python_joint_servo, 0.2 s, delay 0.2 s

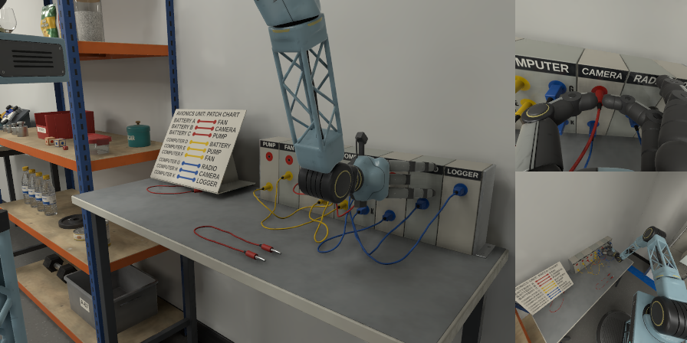R joints 82 80 19 89 127 59 -99, 553 -714 156, 88 -44 -17, -42 -90 11, 6, tips 0 -17 159, 30 95 176, 0 12 160, -30 95 176. Torso joints 791. Base. Camera -469 -713 412, 92 31 -24, 32 -95 -1
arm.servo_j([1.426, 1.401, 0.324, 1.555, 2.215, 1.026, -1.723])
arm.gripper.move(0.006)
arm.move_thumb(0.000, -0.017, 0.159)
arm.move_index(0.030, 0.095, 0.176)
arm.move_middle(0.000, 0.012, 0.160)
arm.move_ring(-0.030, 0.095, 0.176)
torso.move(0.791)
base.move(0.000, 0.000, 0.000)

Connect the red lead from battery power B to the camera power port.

arm.servo_j([1.425, 1.401, 0.324, 1.553, 2.212, 1.027, -1.721])
arm.gripper.move(0.009)
arm.move_thumb(0.000, -0.020, 0.159)
arm.move_index(0.030, 0.094, 0.176)
arm.move_middle(0.000, 0.013, 0.160)
